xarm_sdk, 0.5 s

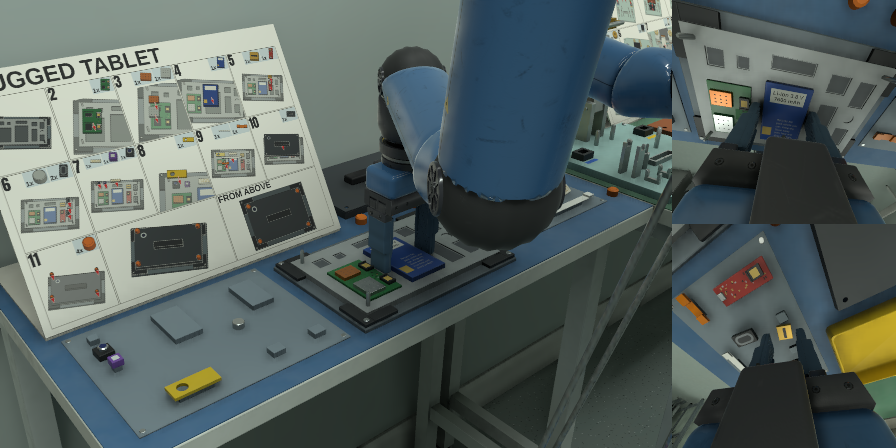R 487 -271 35, 0 0 -100, 95 -31 0, 34. L 414 -6 26, 0 0 -100, 0 -100 0, 66. Base. Camera -173 591 487, 69 -57 -45, -64 -77 0
right.set_servo_cartesian([486.5, -271.1, 35.2, -179.9, 0.1, 72.2])
right.set_gripper_position(310)
left.set_servo_cartesian([414.1, -6.1, 26.5, 179.8, -0.1, -0.2])
left.set_gripper_position(598)
base.move(0.0, 0.0, 0.0)

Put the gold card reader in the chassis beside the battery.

right.set_servo_cartesian([487.7, -270.6, 20.7, -179.9, 0.1, 72.2])
left.set_servo_cartesian([417.3, 35.4, 49.7, 179.8, -0.1, -0.2])
left.set_gripper_position(236)
